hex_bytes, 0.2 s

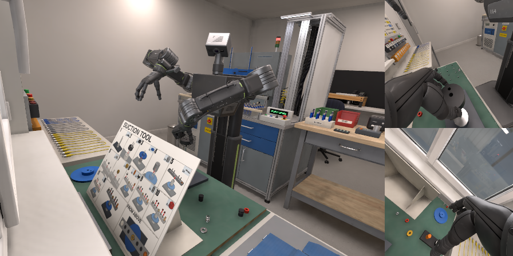R -175 123 874, 0 100 0, -74 0 -67, 81, tips 13 -10 103, 18 89 104, 3 89 105, -11 90 102, -24 88 86. L -5 287 828, 29 91 31, 73 0 -68, 33, tips 12 -9 104, 12 -71 105, 5 -38 53, -9 -36 47, -18 -35 43. Base. Camera 1273, 2 27 96, 100 -8 0

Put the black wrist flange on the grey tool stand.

8008008008008008000008008008008008008008008008008008008008008008007EF7FF815800800800C73800800800800800800800800800800800800800800800800800800
